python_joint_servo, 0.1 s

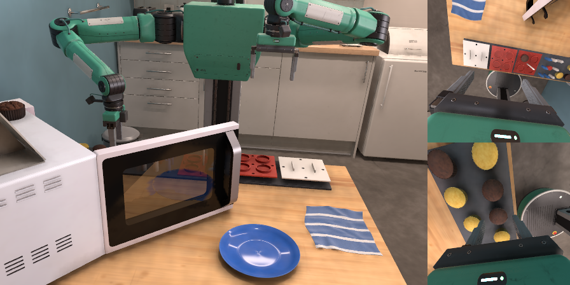R joints 85 68 -108 117 -103 70 -38, 472 -350 65, 0 1 -100, -100 0 0, 62. L joints 103 42 -84 105 -77 101 -115, 548 182 359, 0 0 -100, 0 -100 0, 110. Torso joints 603. Base. Camera 1708 94 634, -91 -7 -41, -9 100 4
right.servo_j([1.479, 1.181, -1.883, 2.044, -1.791, 1.230, -0.668])
right.gripper.move(0.062)
left.servo_j([1.795, 0.732, -1.473, 1.834, -1.343, 1.763, -2.008])
left.gripper.move(0.110)
torso.move(0.603)
base.move(0.000, 0.000, 0.000)

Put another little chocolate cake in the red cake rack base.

right.servo_j([1.471, 1.179, -1.885, 2.039, -1.797, 1.223, -0.669])
